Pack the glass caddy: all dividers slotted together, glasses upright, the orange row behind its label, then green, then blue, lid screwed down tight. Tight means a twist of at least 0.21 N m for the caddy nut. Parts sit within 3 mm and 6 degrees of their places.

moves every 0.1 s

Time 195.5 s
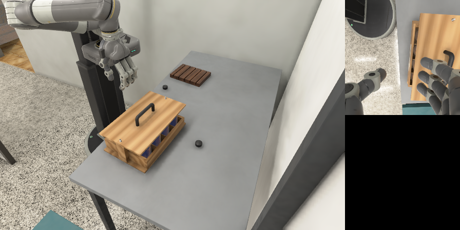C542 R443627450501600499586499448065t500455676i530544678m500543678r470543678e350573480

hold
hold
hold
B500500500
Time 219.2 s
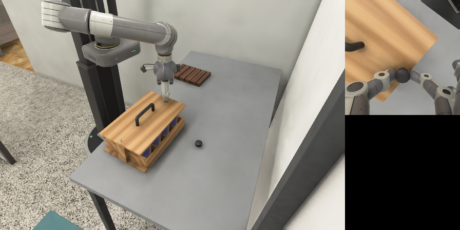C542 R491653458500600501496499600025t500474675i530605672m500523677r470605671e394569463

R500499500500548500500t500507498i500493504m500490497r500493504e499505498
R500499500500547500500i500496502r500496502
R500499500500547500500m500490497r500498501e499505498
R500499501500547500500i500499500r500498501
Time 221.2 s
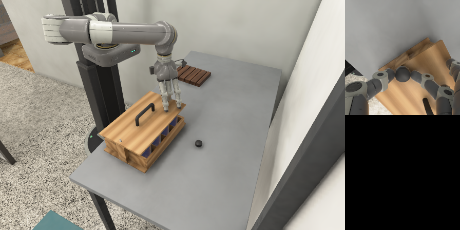C542 R491652458500600499546499411032t500471676i530594676m500527678r470595677e393579459

R500500500500452500500e500493502
R500500500500452500500t500498500i500511494r500511494
R500500500500452500500i500517491r500517491e500491503
R500499501500452500500i500517491r500517490
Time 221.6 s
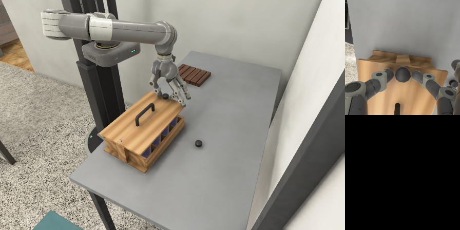C542 R491652458501600499594499465036t500469676i530607670m500529678r470608670e393575460

R500500501500453500500t500499500i500518488r500516489e500494502
R500500500500453500500i500514490r500512491
R500500499500453500500i500510492r500510492e500495502
R500500500500452500500r500506495
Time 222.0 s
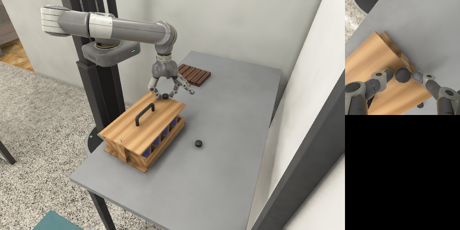C542 R491652458501600500593499537037t500469676i530623659m500529678r470622659e393572461

R500500500500452500500i500502498
R499500499500453500500e502484506
R500500500500453500500i500501499
R501499500500452500500
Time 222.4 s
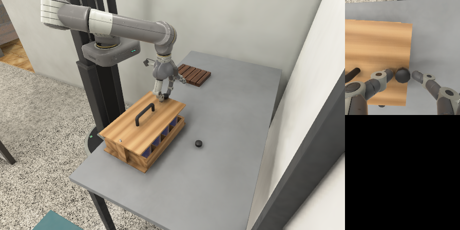C542 R491652458501600501552499586037t500469676i530624657m500529678r470625657e394567463

R500499500500453500500e502497502
R500499500500453500500
R500500500500452500500e501499500
R500501500500452500500t500503500m500497500
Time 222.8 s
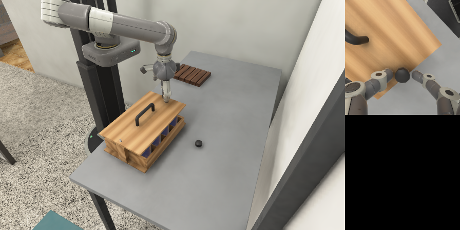C542 R491652458500600501472499596037t500469676i530624657m500529678r470625657e394565464

R500501500500453500500t500505500m500495500e501499500
R500500500500454500500m500495500
R501500500500469500500t500502499m500497499
R501500500500488500500t500507497i500496503m500489496r500498502
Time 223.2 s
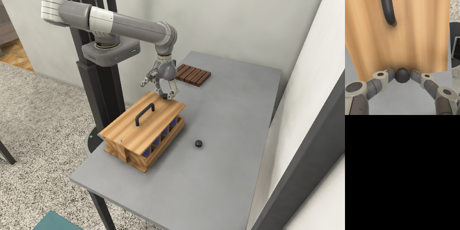C542 R491653458499600501425499567029t500472676i530624657m500525678r470624657e395564465

R500500500t500514495i500493506m500479492r500494505
Rt500515495i500492506m500476491r500491508
R500499500500502500500t500516495i500492506m500476491r500492507
R500499500500517500500i500492506m500477491r500492506e499503499
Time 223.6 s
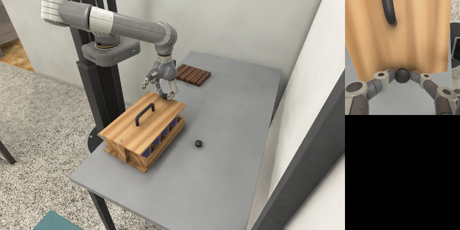C542 R491653458500600501428499570025t500474675i530615665m500523677r470616665e395564465

R500500500500536500500t500514496i500492505m500479492r500492505
R500500500500545500500t500513496i500492505e500503499
R500499500500547500500t500512496i500492505m500480493r500499500
R500499500500548500500i500492505m500481493e499502499
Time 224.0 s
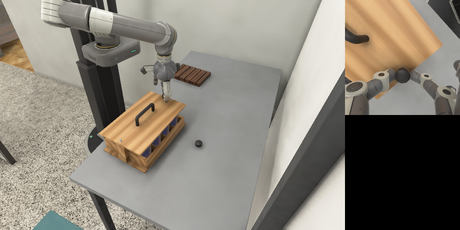C542 R491653458500600501488499599026t500474675i530605671m500523677r470603673e394565464

R500499500500548500500t500511496i500492505e499504498
R500499500500547500500t500511497i500492504m500482494
R500499500500547500500m500483494e500503499
R500499501500547500500t500510497
